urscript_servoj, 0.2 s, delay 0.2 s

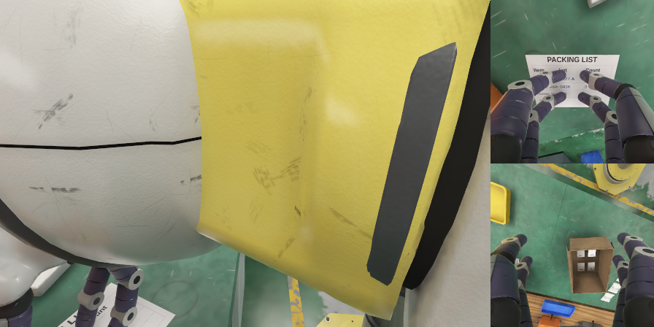R joints -6 138 9 113 -45 73 113, 532 -543 249, 0 0 -100, 0 100 0, 202, tips 29 -117 235, 29 116 235, -29 116 235, -29 -116 235. L joints 94 23 -92 72 -87 90 -84, 842 188 24, 1 0 -100, -69 -73 0, 30, tips 29 28 235, 29 -27 235, -29 -27 234, -29 27 234. Torso joints 560. Camera 698 477 376, -27 -89 -36, -96 29 1
servoj([-0.1124, 2.4016, 0.1531, 1.9750, -0.7923, 1.2675, 1.9687]) # right
rq_move(0) # right
set_thumb([0.029, -0.117, 0.235]) # right
set_index([0.029, 0.116, 0.235]) # right
set_middle([-0.029, 0.116, 0.235]) # right
set_ring([-0.029, -0.116, 0.235]) # right
servoj([1.6335, 0.3975, -1.6067, 1.2535, -1.5175, 1.5733, -1.4732]) # left
rq_move(218) # left
set_thumb([0.029, 0.028, 0.235]) # left
set_index([0.029, -0.027, 0.235]) # left
set_middle([-0.029, -0.027, 0.234]) # left
set_ring([-0.029, 0.027, 0.234]) # left
set_torso([0.560])

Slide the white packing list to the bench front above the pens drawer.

servoj([1.6303, 0.3867, -1.6025, 1.2980, -1.5145, 1.5737, -1.4843]) # left
rq_move(213) # left
set_thumb([0.029, 0.032, 0.236]) # left
set_index([0.029, -0.028, 0.235]) # left
set_middle([-0.029, -0.028, 0.235]) # left
set_ring([-0.029, 0.029, 0.235]) # left
